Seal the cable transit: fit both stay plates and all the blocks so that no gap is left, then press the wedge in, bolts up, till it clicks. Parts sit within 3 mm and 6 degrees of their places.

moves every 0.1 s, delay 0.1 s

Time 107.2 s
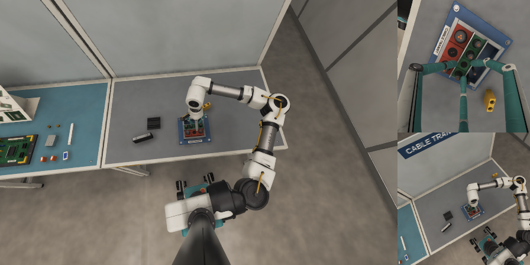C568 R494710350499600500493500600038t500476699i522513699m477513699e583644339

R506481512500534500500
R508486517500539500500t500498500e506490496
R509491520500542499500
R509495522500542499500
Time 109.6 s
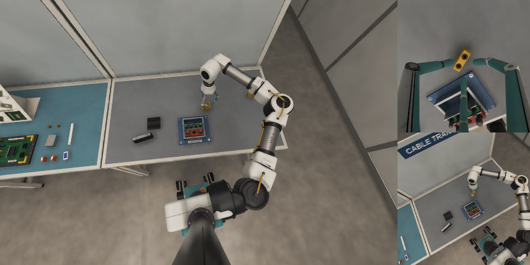C568 R512714389500600500552500415046t500471699i525514699m475515699e585644338

R499500500500501500500
R499499498
hold
hold
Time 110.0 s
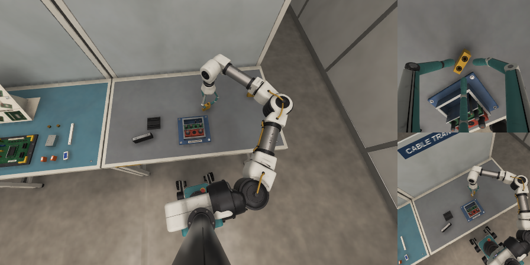C568 R512715390500600500551500414046t500471699i525514699m475515699e585644338

hold
R499505499
R498511499
R499516499
R499516499
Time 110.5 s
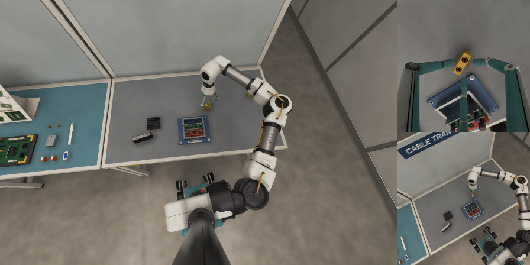C568 R512718390500600500551500414046t500471699i525514699m475515699e585645338

R499513499
R499508499
R499504499
hold
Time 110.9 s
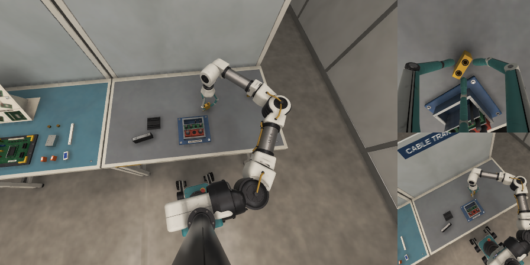C568 R512722390500600500551500414046t500471699i525514699m475515699e585647338

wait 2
Rt500502500i498499500m502499500
Rt500507500i493496500m507496500
Rt500511500i490494500m510494500
Rt500511500i491495500m509495500
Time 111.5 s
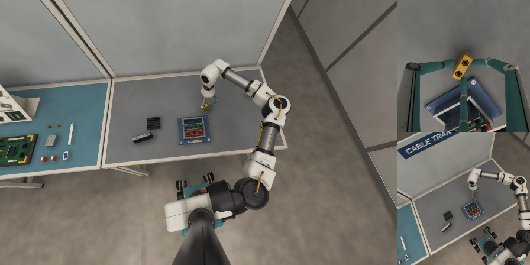C568 R512722390500600500552500414036t500475699i521512699m479512699e585647338

Rt500503500i495498499m505497499
Rt500505498i493495497m507495497
hold
R499498499t500509498i495494498m506494498
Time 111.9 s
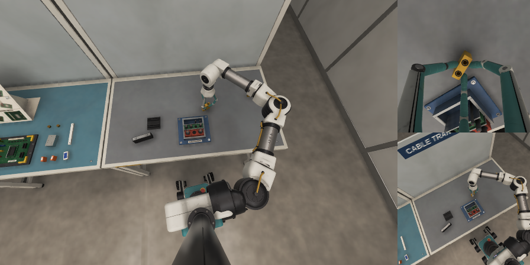C568 R512722390500600500552500414022t500480699i513509698m487509698e585647338

R499495499t500508499i495495499m505495499
R499491498t500508498
R499485498e501492499
R499475498
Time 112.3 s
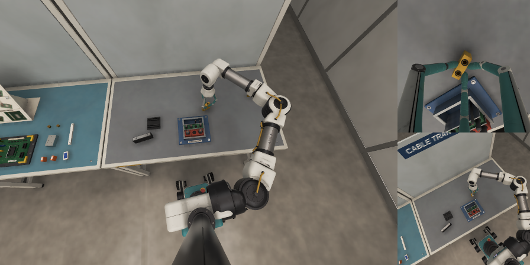C568 R512721390500600500552500414019t500480699i511509698m489509698e585646338

R500467499500498500500i498495499m502494499
R499464498500490500500
R499467498500481500500
R498472497500470499500
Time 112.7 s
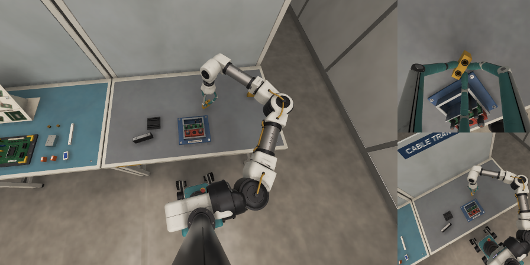C568 R512711390500600500556500417019t500480699i511509698m489509699e585641338

R497475496500464499500i499494498m501494498
R496478493500460500500
R495480490500459500500
R495483487500459500500
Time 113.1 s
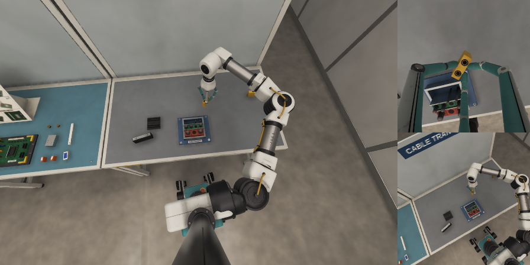C568 R511703388500600500585500447019t500480699i511508698m489508698e584639338

R493485486500459500500
R492488484500459500500
R491490483500459500500i500494500m500494499e501496499
R491493481500459500500
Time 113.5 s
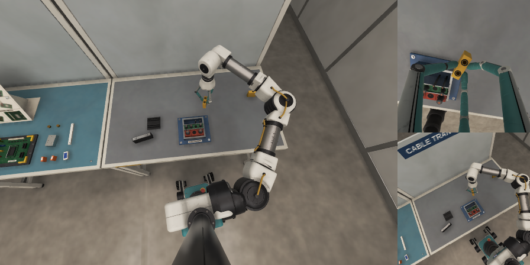C568 R509699384500600500600500492019t500480699i511508698m489508698e585638338

R490494481500459500500
R490496480500458500500i496496498m504496499
R490497481500458500500
R490498480500459500500
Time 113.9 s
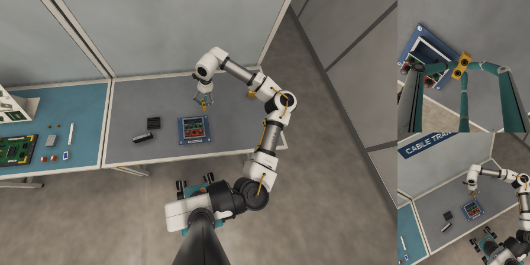C568 R506697378500600500592500540019t500480699i511508698m490508698e585637338

R490498480500459500500
R491499480499459500500
R491499481499459500500i499495499m502495498
R490499481500459500500e500500500
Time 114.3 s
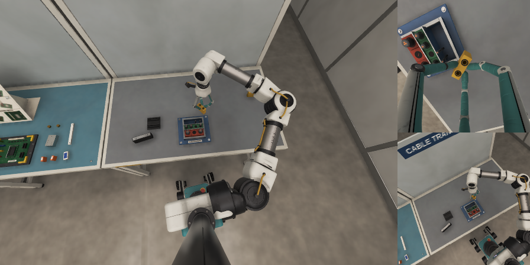C568 R503697372500600500563500578018t500480699i510508698m491509698e584638338

R490499480500459500500
R490500481500460500500
R491501482500462500500m501494499
R492501484500467500500
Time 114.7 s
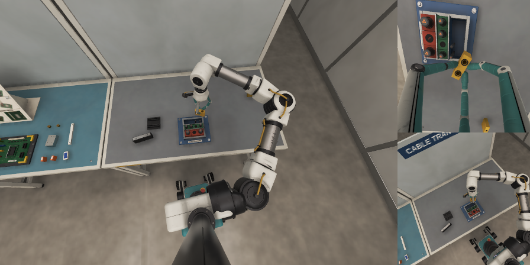C568 R500697366500600500520500598018t500480699i510508698m491508697e584638338

R493502485500472500500
R492503484500482500500i498496499m502496499
R492504484
R494503488
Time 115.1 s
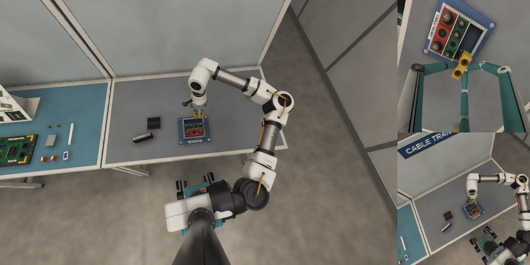C568 R498699361500600500490500600018t500480699i510508698m490508698e583639339

hold
hold
hold
R499499499498500500500
